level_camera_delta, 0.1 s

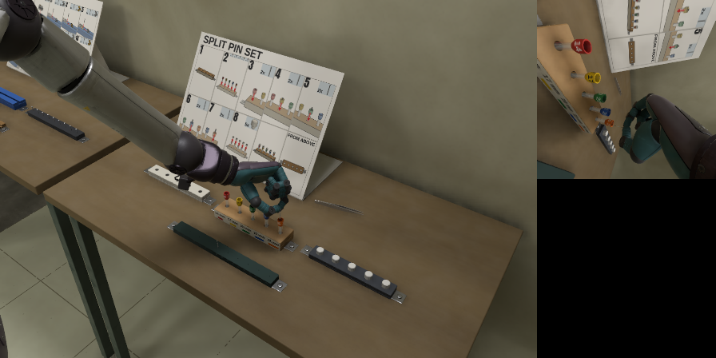R 32 638 724, 62 64 -45, 59 0 81, 0, tips 18 39 106, 20 51 108, 6 44 65, -10 42 57, -22 41 52. Base. Camera 725, 0 61 79, 100 0 0

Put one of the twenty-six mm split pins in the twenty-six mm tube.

R502502502500500500501t501504498i500497498m500500500r500500500l501499501 B500500500
